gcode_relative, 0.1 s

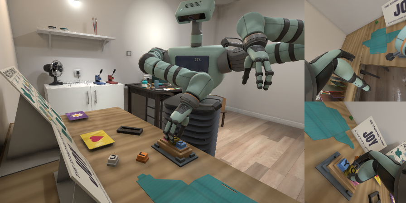R 546 100 54, -2 -14 -99, 94 -33 3, 20, tips 13 22 104, 18 56 105, 3 55 106. L 440 292 241, 0 0 -100, -90 -43 0, 81, tips 13 10 103, 18 -89 104, 3 -90 105. Base. Camera 992 272 290, -84 -49 -24, -51 86 3

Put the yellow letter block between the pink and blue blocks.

T1 G91 G1 X-0.5 Y-0.4 Z-1.4 A1.9 B-0.7 C0.0 S5.7
T1 M100 (index) -0.4 -0.2 -1.0
